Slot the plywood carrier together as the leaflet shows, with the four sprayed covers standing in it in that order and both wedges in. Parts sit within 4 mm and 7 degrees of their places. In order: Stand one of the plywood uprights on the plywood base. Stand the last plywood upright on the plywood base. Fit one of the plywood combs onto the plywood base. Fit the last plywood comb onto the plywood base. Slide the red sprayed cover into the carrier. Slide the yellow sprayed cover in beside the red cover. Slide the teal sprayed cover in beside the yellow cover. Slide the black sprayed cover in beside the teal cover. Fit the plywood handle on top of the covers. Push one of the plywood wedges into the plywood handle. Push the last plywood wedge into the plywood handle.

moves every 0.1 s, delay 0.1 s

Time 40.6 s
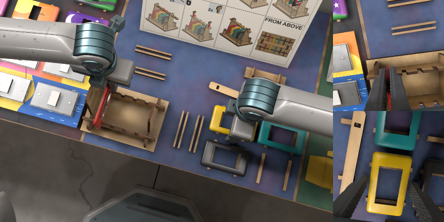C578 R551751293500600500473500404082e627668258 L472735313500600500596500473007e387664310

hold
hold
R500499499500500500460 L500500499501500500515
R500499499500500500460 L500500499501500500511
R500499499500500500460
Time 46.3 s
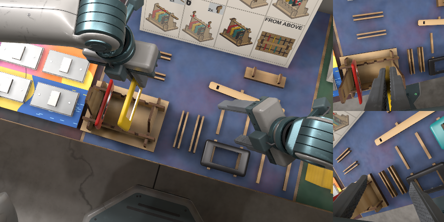C578 R545718287466590528542541419082e644662232 L490704308513599496595486473007e396647309

R565537495480539488500 L474529507503500511500
R562535495481537489500 L480537506
R556532495482534489500 L485541504501500502500
R547527495485528491500e499504502 L491542502
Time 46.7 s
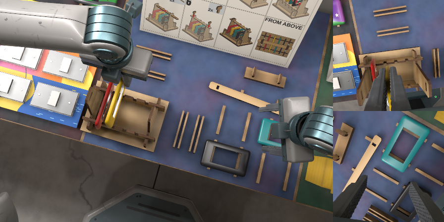C578 R571733285490599513497513401082e647664228 L481716311500600500596500473007e396650310

R538522495488523492500 L495539500
R527515496491516494500 L498530499
R517509497494510496500 L498521498
R508504498497505498500 L499511498
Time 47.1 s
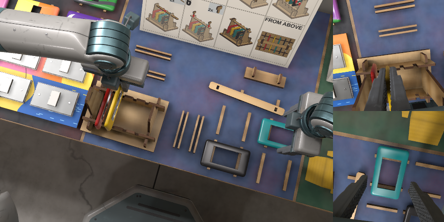C578 R581739284499600502476501403082e647665228 L480728311500600500596500472007e395656312

hold
hold
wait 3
R498499500
hold
